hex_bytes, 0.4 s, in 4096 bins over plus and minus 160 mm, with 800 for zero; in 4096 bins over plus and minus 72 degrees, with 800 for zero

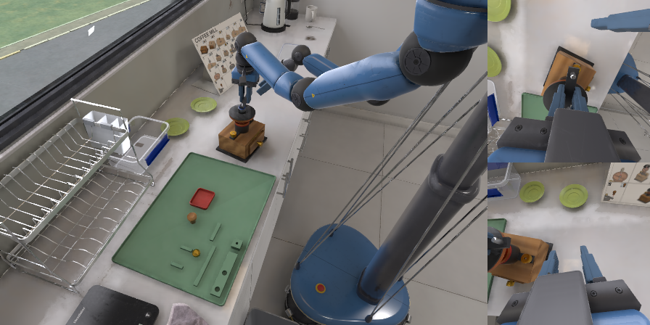R 83 713 1149, -65 75 13, 20 0 98, 44. L 12 679 1018, 0 100 1, 95 0 -30, 17. Base. Camera 1737, 1 71 70, 100 -1 0

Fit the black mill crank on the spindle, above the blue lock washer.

80080080080080080088280283980B8017F389CFFF800800800
